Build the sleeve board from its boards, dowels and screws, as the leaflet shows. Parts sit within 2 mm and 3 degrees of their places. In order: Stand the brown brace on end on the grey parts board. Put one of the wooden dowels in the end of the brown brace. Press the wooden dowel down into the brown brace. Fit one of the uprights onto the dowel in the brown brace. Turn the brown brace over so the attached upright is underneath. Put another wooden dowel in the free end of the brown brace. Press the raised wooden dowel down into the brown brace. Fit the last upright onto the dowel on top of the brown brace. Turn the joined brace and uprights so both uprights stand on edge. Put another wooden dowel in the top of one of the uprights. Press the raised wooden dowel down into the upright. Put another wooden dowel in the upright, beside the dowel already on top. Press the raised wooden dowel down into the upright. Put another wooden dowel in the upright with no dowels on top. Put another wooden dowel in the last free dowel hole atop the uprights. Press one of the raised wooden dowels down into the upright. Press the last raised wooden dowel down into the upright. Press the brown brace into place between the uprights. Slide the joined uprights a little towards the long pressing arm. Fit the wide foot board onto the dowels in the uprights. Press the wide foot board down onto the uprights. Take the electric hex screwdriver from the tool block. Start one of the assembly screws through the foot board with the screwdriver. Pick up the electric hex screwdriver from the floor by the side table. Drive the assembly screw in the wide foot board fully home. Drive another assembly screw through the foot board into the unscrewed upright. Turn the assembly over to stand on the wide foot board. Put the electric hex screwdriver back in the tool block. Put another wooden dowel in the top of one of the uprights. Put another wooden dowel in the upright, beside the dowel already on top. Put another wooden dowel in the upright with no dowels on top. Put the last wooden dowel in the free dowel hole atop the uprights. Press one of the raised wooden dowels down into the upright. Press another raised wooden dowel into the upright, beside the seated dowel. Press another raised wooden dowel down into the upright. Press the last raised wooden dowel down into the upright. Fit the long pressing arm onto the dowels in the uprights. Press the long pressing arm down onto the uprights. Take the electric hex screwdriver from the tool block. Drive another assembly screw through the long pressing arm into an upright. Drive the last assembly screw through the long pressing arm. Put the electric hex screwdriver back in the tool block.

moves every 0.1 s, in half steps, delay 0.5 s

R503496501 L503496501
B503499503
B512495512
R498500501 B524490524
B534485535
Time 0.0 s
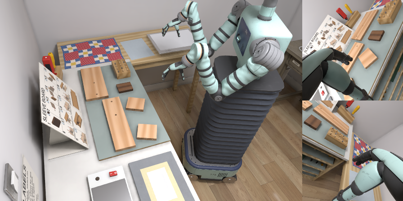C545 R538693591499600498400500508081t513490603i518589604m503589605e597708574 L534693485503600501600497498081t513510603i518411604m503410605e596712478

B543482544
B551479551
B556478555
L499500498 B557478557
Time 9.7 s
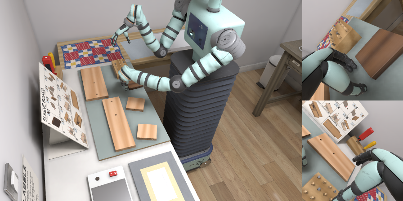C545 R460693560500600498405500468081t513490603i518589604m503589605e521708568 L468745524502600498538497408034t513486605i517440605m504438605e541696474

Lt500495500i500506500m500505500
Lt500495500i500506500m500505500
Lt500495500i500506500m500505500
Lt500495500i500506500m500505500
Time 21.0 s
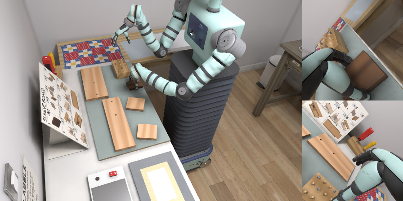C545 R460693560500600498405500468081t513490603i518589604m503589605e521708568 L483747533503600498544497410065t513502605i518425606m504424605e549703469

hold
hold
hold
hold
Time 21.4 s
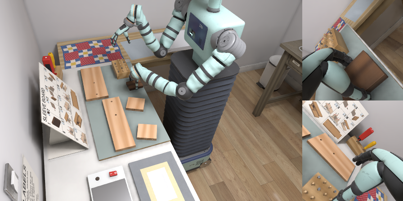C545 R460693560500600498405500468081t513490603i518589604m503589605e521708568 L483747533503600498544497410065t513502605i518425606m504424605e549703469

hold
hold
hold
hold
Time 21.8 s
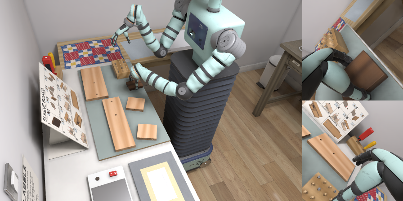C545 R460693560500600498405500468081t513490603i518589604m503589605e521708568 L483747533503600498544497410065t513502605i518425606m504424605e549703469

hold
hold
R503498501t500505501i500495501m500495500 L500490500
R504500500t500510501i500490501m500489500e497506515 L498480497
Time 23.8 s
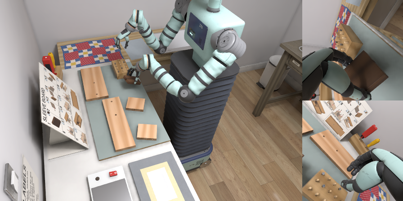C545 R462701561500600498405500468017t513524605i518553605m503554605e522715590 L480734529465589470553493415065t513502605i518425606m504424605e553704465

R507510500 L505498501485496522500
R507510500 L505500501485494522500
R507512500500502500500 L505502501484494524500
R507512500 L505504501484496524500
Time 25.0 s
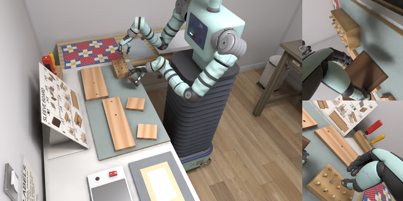C545 R465711561500600498405500469017t513525605i518554605m503554605e526717604 L480734527434545440565496424065t513502605i518425606m504424605e562712471

R507510500 L504502502485496522500
R505512501 L503504501487496521500e495500515
R505510501 L504506500488496519500
R504506500 L503506501489498513500
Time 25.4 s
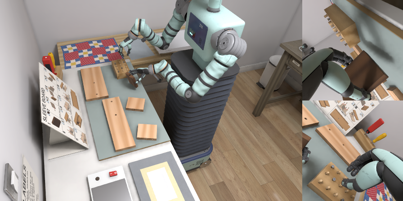C545 R466714561500600498405500468017t513525605i518554605m503554605e528717607 L480735527430525433569498427065t513502605i518425606m504424605e563713474

R503502498 L503510501495498507500
R503500498 L502512499499500503500t502475500i498517499
L503506498
R504498500 L503500498500500500500
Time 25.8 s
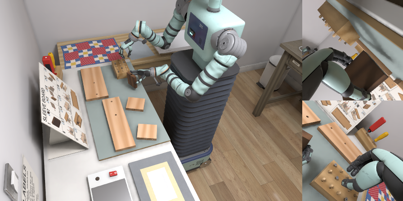C545 R467717562500600498405500469017t513525605i518554605m503554605e530718609 L480736527429508430571502429065t513502605i518425606m504424605e563713478

hold
Lt499474500i500517499
R502496499
hold
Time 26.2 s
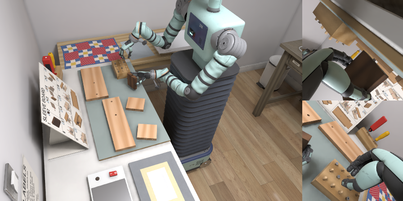C545 R467718562500600498405500468017t513525605i518554605m503554605e531718609 L480739528430502429571503430065t513502605i517425606m504424605e563714479

R503494498
hold
R503494498
hold
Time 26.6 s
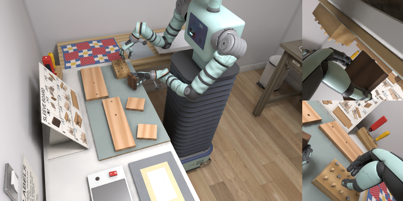C545 R467719562500600498405500468017t513525605i518554605m503554605e531718609 L480739528430502429571503430065t514502605i517425606m503425605e563714479

hold
hold
hold
L502500499
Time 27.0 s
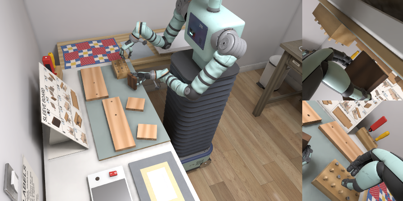C545 R467718562500600498405500468017t513525605i518554605m503554605e531718609 L480739528430502429571503430065t513502605i517425606m503425605e563714479

L503502501
L503502501t499474500
L502504499499500498500
L502504499
L502504499
L503506498
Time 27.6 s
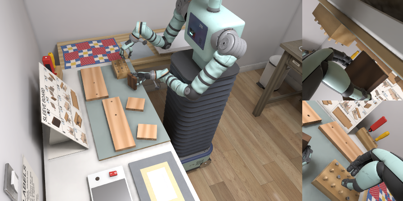C545 R467718561500600498405500468017t513525605i518554605m503554605e531718609 L480739528430502429571503430065t513502605i517425606m503425605e563714480

L504506500
L503504501
L503504501
L502496499
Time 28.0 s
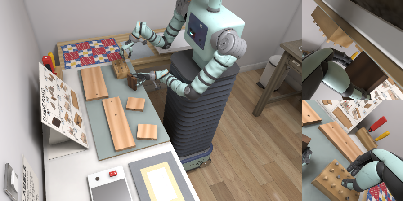C545 R467718561500600498405500468017t513525605i518554605m503554605e531718609 L480741528430502429571502430065t512502605i517425606m503425605e563714480

L502494499
hold
hold
Lt502474500
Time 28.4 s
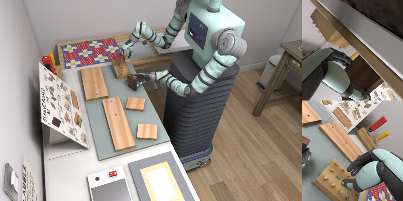C545 R468718561500600498405500468017t513525605i518554605m503554605e531718609 L480742528430502429571502430065t511502604i517425606m503425605e563714481

hold
R503498498
R503502498
R504508495
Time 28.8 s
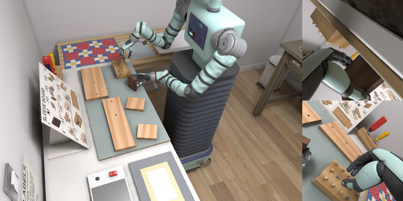C545 R467718561500600498405500468017t513525605i518554605m503554605e531718609 L480742528430502429571502430065t511502605i517425606m504425605e563714480

R504514491
R506522487
R507532484
R507536484
R505536485 Lt503474500m500509500
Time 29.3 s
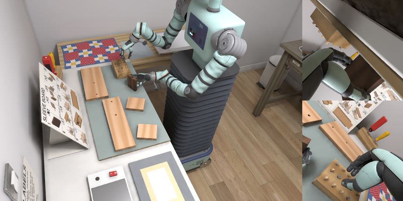C545 R468720561500600498405500469017t513525605i518554605m503554605e532718609 L480742528430502429571502430065t511502605i517425606m504425605e563714480

R505532488
R505528493
R505520497
R504512500
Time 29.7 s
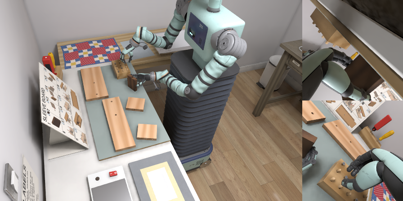C545 R469726558500600498405500469017t513525605i518554605m503554605e534719611 L480742528430502429571502430065t511502605i517425606m504425605e563714480

R503504501
hold
hold
hold
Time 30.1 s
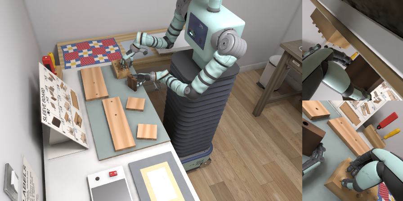C545 R469733556500600498405500469017t513525605i518554605m503554605e536719612 L480742528430502429571502430065t513502605i517425606m503425606e563714480

R502498499
R502502499
R503504501 Lt500474500m500509499
R503506501
R502506499
R502506499
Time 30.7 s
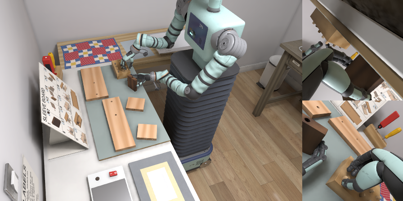C545 R469734556500600498405500468017t513525605i518554605m503554605e537719613 L480742528430502429571502430065t513502605i517425606m503425606e563714480

R503504498
R503502498
hold
hold
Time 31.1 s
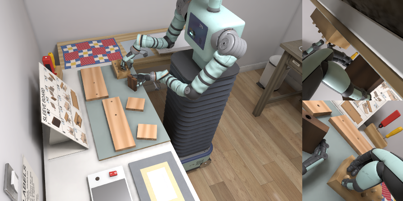C545 R469737556500600498405500469017t513525605i518554605m503554605e537719614 L480742528430502429571502430065t512502605i517425606m503425606e563714480

hold
Rt500502500i500498500m500499500
Rt500506500i500495500m500495500
Ri500495500
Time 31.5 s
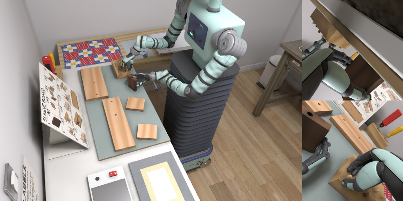C545 R469738556500600498405500469017t513525605i518554605m503554605e537719614 L480742528430502429571502430065t512502605i517425606m503425606e563714480

Rt500506500i500494500m500494500
Rt500505500i500494500m500494500
Rt500505500i500494500m500494500
Rt500506500i500494500m500494500
